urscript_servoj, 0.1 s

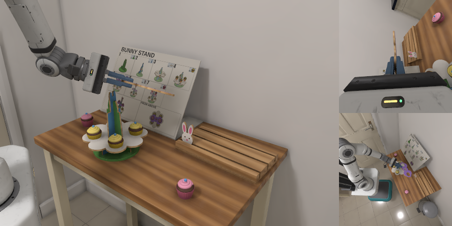R joints -50 16 140 -97 68 45, 468 163 262, 87 -40 -30, -40 -19 -90, 5. Torso joints 505. Base. Camera 210 -640 553, 40 81 -42, 90 -44 0
servoj([-0.8672, 0.2745, 2.4420, -1.6873, 1.1883, 0.7775])
rq_move(243)
set_torso([0.505])
set_base([0.000, 0.000, 0.0000])

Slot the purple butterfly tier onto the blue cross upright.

servoj([-1.0229, 0.3565, 2.4477, -1.6563, 1.3502, 1.0176])
rq_move(255)
set_base([0.000, 0.000, 0.0005])
